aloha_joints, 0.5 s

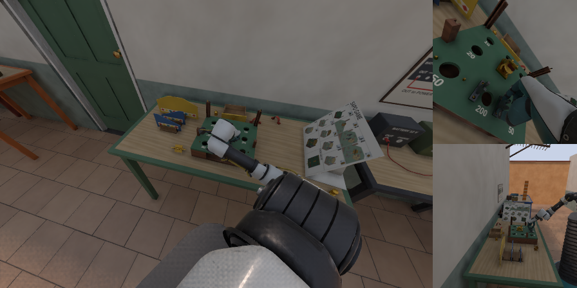R joints -3 42 116 3 -103 65, 355 -484 100, -17 -10 -98, 49 -87 0, 9, tips 15 30 124, 15 62 125, 7 44 65, -10 41 58, -22 41 53. Torso joints 326. Base. Head -46 46. Camera 70 -63 665, 45 -50 -74, -72 -70 3
[-0.052, 0.729, 2.031, 0.058, -1.794, 1.139, 0.09, 0.015, 0.030, 0.124, 0.015, 0.062, 0.125, 0.007, 0.044, 0.065, -0.010, 0.041, 0.058, -0.022, 0.041, 0.053, 0.326, 0.000, 0.000, 0.000, -0.800, 0.801]

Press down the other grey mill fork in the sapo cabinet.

[-0.051, 0.729, 2.031, 0.058, -1.795, 1.138, 0.00, 0.016, 0.040, 0.121, 0.017, 0.052, 0.123, 0.006, 0.045, 0.063, -0.011, 0.044, 0.055, -0.022, 0.042, 0.051, 0.326, 0.000, 0.000, 0.000, -0.799, 0.801]
